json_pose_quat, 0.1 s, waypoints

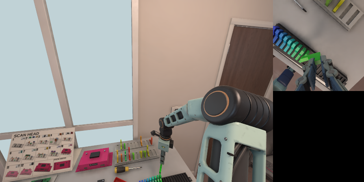R 425 -139 154, 0 0 -100, 81 -58 0, 13. Base. Camera 11 117 756, 94 -18 -28, -19 -98 0
{"arm": {"position": [0.425, -0.139, 0.154], "rotation": [0.000, 0.890, 0.456, 0.000], "gripper": 0.013}, "base": [0.000, 0.000, 0.000]}

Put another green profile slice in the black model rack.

{"arm": {"position": [0.406, -0.137, 0.153], "rotation": [0.001, 0.810, 0.586, -0.001], "gripper": 0.009}, "base": [0.001, 0.001, 0.000]}
